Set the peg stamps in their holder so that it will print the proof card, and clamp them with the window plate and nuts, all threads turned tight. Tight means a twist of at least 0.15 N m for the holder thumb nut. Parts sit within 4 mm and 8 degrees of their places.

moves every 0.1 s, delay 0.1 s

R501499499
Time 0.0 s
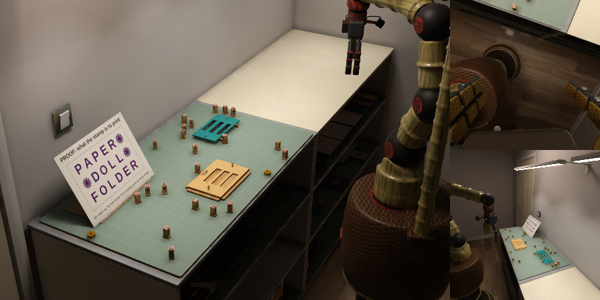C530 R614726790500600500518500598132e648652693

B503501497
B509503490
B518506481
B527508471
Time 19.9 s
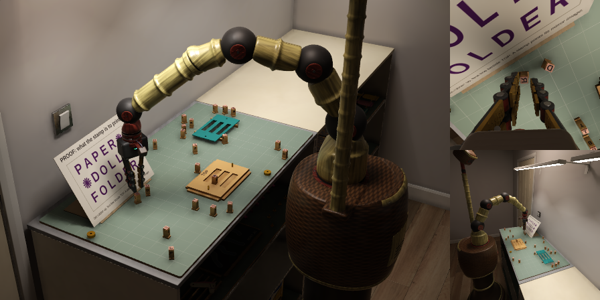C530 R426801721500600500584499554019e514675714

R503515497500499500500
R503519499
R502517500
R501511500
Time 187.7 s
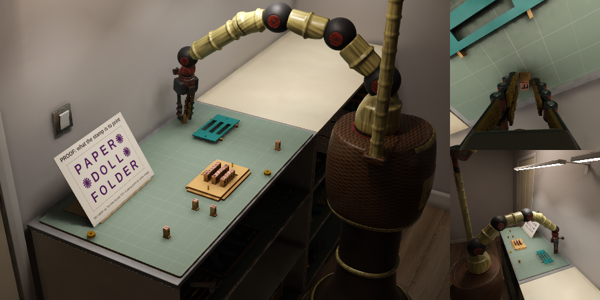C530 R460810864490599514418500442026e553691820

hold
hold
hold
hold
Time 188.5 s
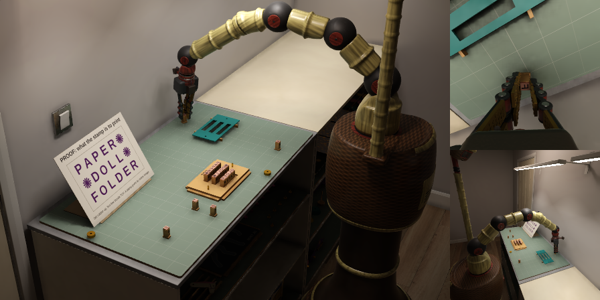C530 R460809864490599514418500442015e553691820

R502461499500501500500
R504462495500502500500
R507473488500504499500
R514487473500508499500
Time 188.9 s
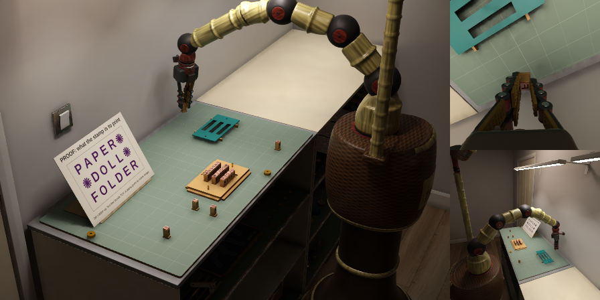C530 R461795863490598514417500444015e557683819

R520494459500513500500
R527497445500517500500
R530497439500519500500
R532498437500519499500
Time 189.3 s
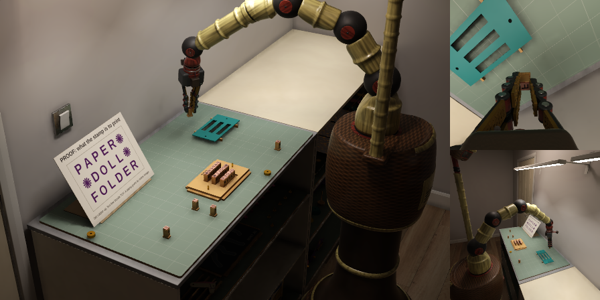C530 R469794845493598516408500461015e561674810

R532498437499520499500
R531498437499520499500
R531499437499520499500
R531499436499520499500
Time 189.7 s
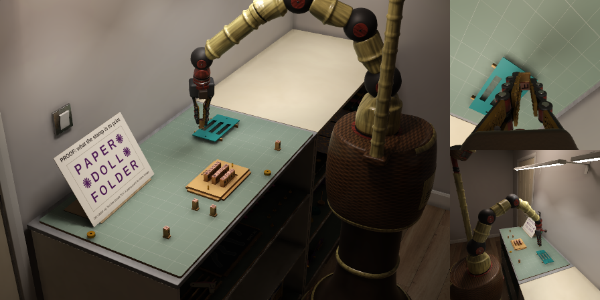C530 R481793819497598518401499487015e567665796

R532498436499520499500
R532497436499520499500
R532498436499520499500
R531498436499520500500
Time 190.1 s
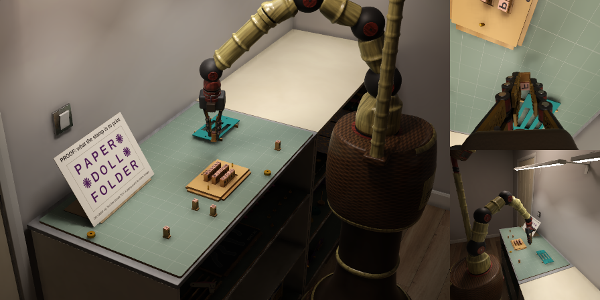C530 R494794793502598518401500515015e573660784

R531499436499520500500
R529499439499519499500
R527499445499518499500
R520500459499513499500
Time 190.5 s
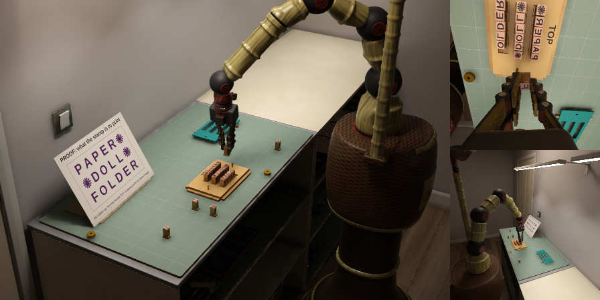C530 R505794767507598517409499541015e578657772

R514503473499509500500
R508512486
R504520495499502500500
R501520500
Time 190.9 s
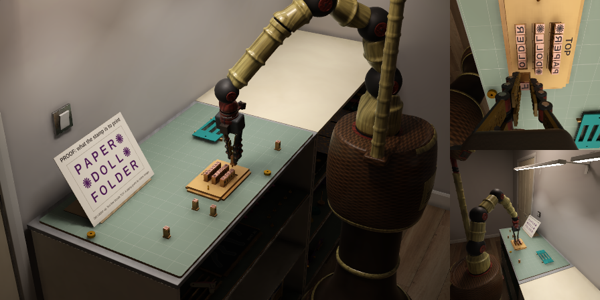C530 R510797757509598515414500551015e579658767

R500513501
R501505500
R502500500
hold
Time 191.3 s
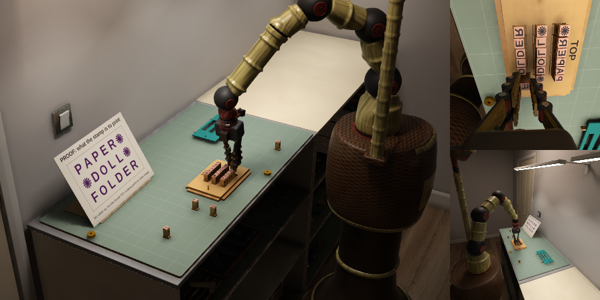C530 R510803757509599515414500551015e576661766

hold
hold
hold
R503503499
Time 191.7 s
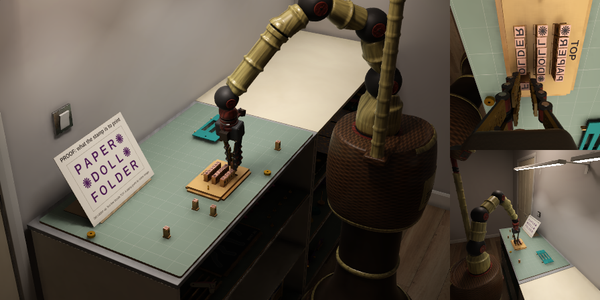C530 R510803757509599515414500551015e576661766

R505507498
R505509498
R504510499
R503512499
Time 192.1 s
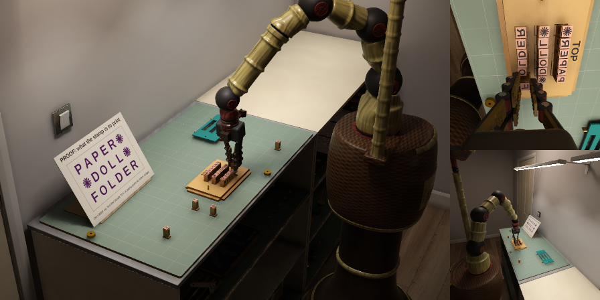C530 R510803757508599514414500551015e576661766

R503514499
R504515499
R504516499
R504517499
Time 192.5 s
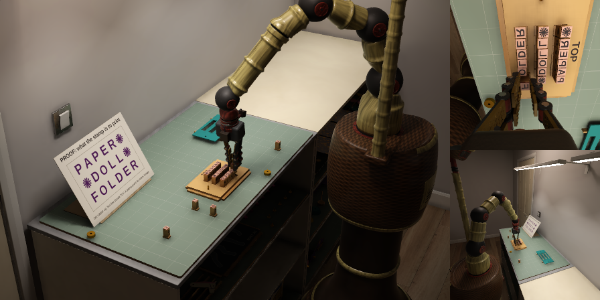C530 R510804757508599513414500551015e575662766

hold
hold
R505514499
R505511499
R505509499
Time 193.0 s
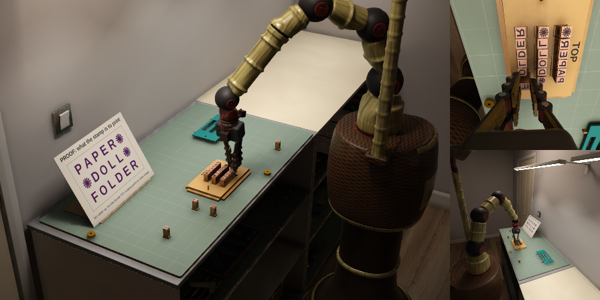C530 R510804757508599513414500551015e575662766

R505508500
R505507500
hold
hold
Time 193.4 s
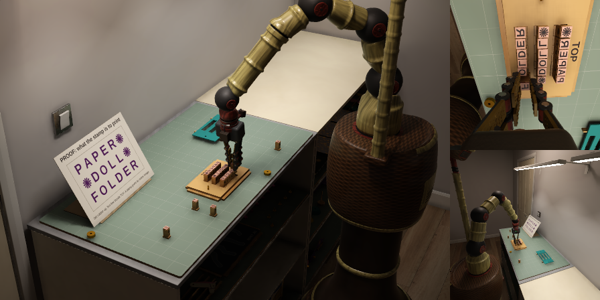C530 R510803757508599514414500551015e575662766

R505506499
R506505499
R506509499501500499500
R506514500
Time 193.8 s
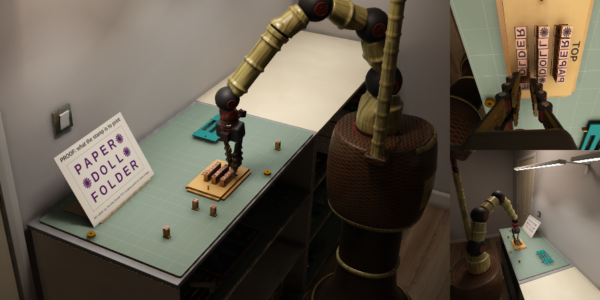C530 R510803757508599514414500551015e576662766

R505517500
R505518500
R505519500
R506521500
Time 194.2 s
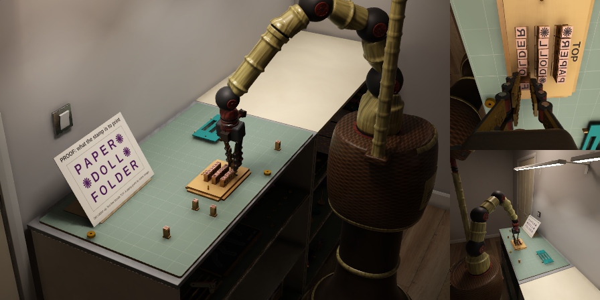C530 R510804757508599513414500551015e575662766

R506521499
hold
R506521499
hold
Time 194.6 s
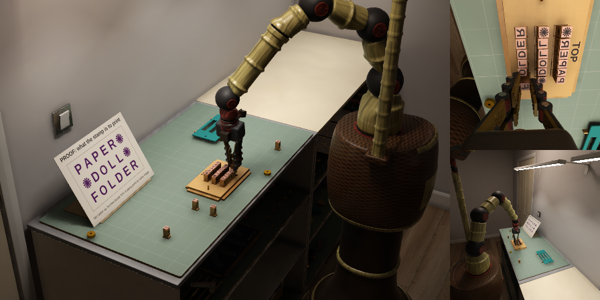C530 R510804757508599513414500551015e575662766

hold
R506518499
R507515500
R507513500
R507512500
hold
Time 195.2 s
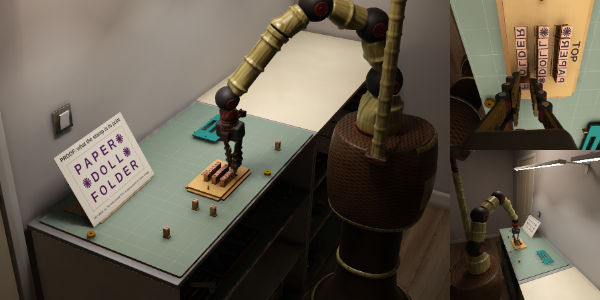C530 R510804757508599513414500551015e575662766

R507512500
hold
hold
R507510499
R508509499502500499500
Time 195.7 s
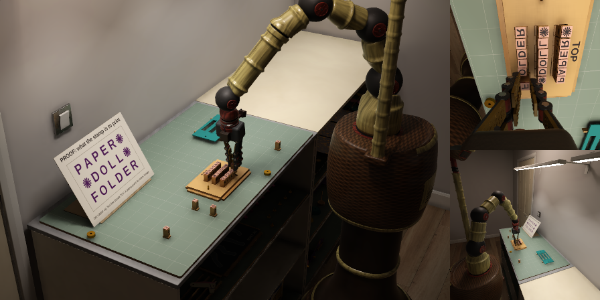C530 R510804757508599514414500551015e575662766

R508514499
R507519500
R507521500
R507523500
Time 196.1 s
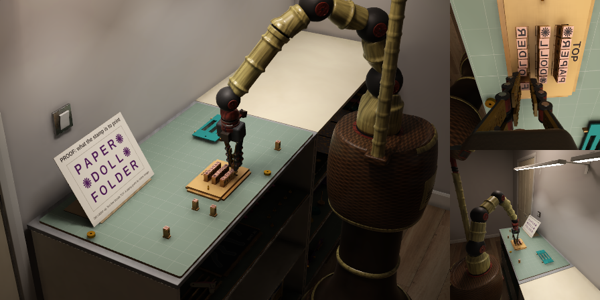C530 R511804756508599514414499551015e576662766

R507524500
R507525500
R507525500
hold
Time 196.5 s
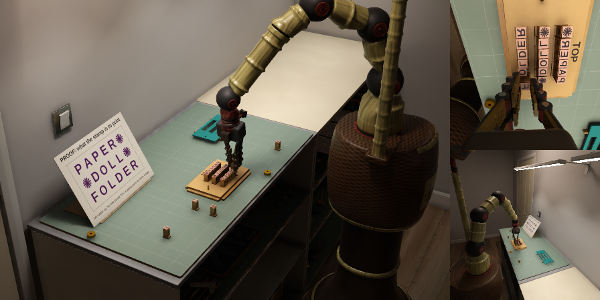C530 R510804757507599513414500551015e575662766

R508525499
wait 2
R508522499
R508520500
R508517500
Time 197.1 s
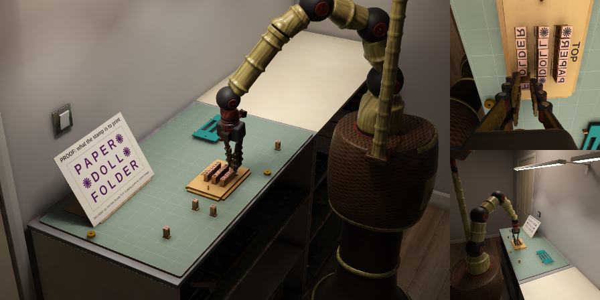C530 R510804757507599513414500551015e575662766

R508516500
hold
R509516500
hold
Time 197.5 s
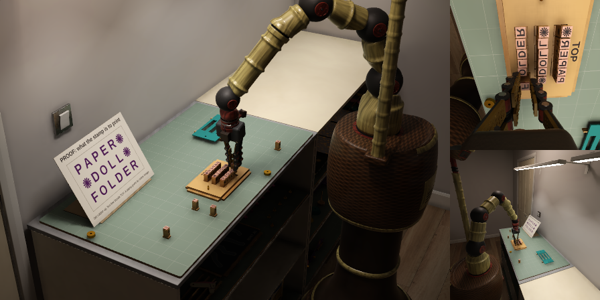C530 R510804757508599514414499551015e575662766

hold
R508512500
R508508500
R508508501502500497500
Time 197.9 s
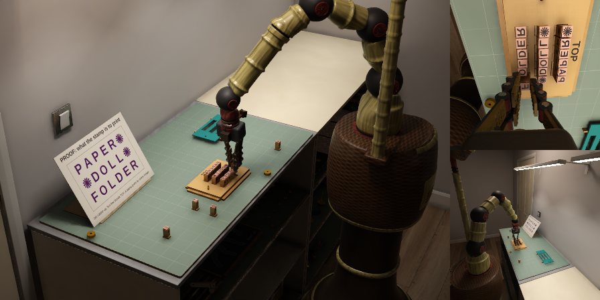C530 R510804757508599514414499552015e576662766

R509508501502500498500
R508508502
hold
hold
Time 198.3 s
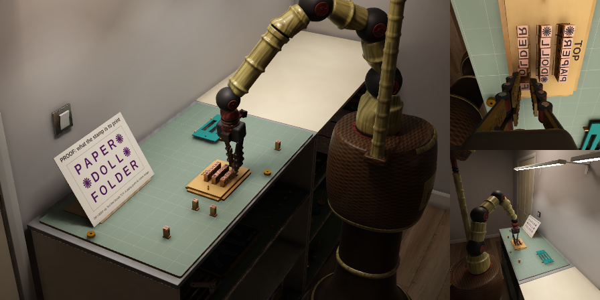C530 R511803756509599515414500552015e576661766

hold
hold
R505507503
R504505503
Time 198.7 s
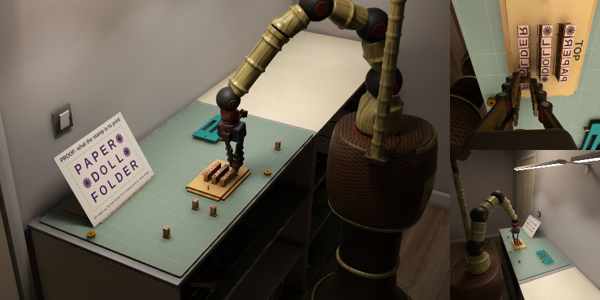C530 R511803756509599514414500552015e576661766

R504503504
R504502504
R505502503
hold
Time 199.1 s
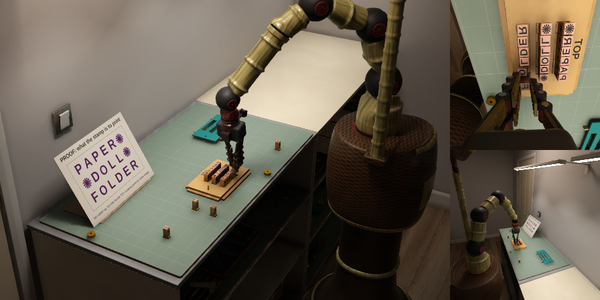C530 R511803757509598515414500552015e576661766

R504502501
hold
hold
hold
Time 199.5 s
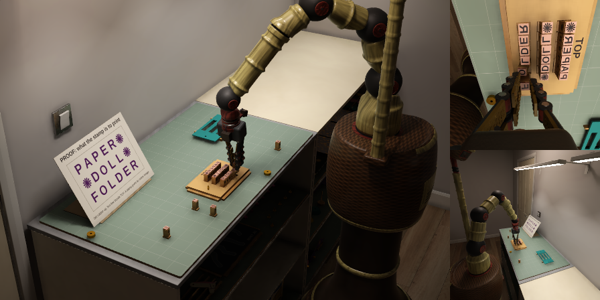C530 R512803757509598515414500552015e576661766

R501500501
R499499501
R499497500
R500496500
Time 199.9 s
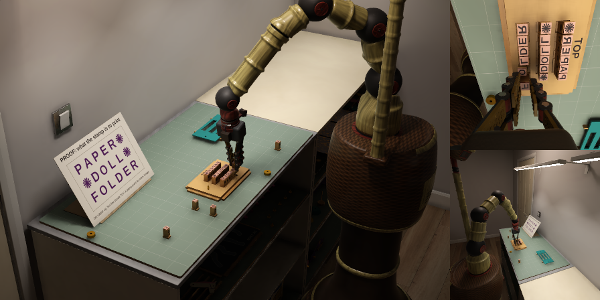C530 R511803757510598516414500552015e576661766

R501494500
R502494501
R502495501
hold
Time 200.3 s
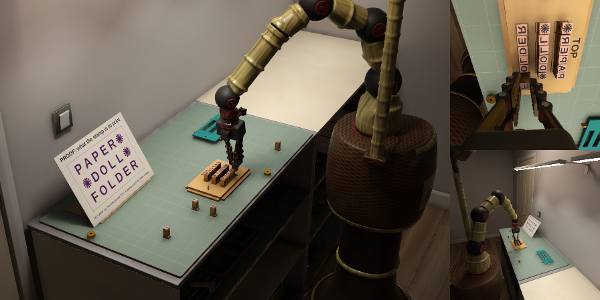C530 R511802757510598516414500552015e577660766

R501498500
hold
hold
R502500499
R502502498
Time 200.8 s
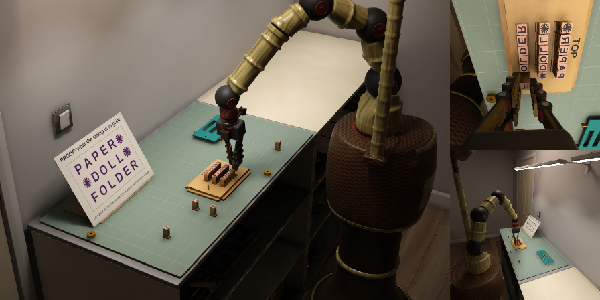C530 R511801757510598516414500552015e577660766

R502503498499499500500
R501503499499499501500
R501504500
R502504501
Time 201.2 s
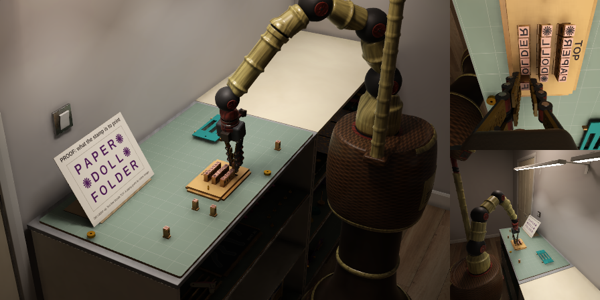C530 R511803756510598515414501551015e576661766

R502503500
R501500500
hold
hold
